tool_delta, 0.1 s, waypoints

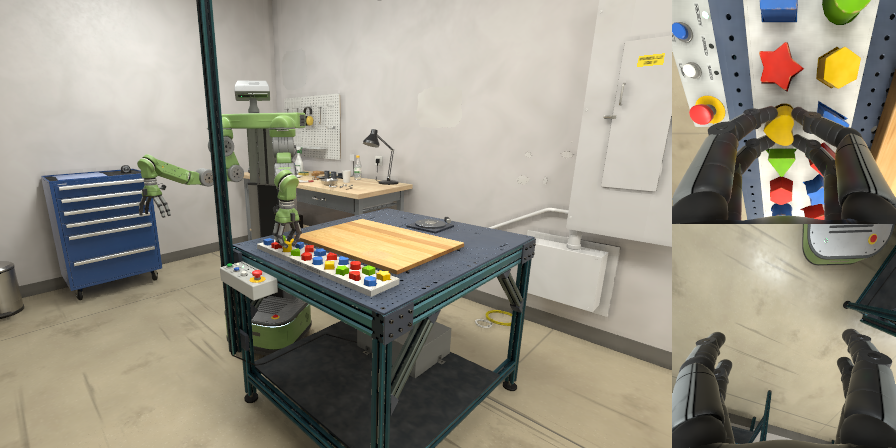R -936 434 1912, 0 100 0, 94 0 -35, 126, tips 18 -74 147, 18 74 147, -18 74 147, -18 -74 147. L -204 467 1486, -4 100 4, 76 0 66, 14, tips 18 15 146, 18 -15 146, -18 -17 146, -18 16 146. Base. Camera 523, 0 25 97, 100 1 0

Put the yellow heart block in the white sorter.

R500501500500500500500 L500500510500500499486t500497499i500505498m500504498r500495498 B500500500
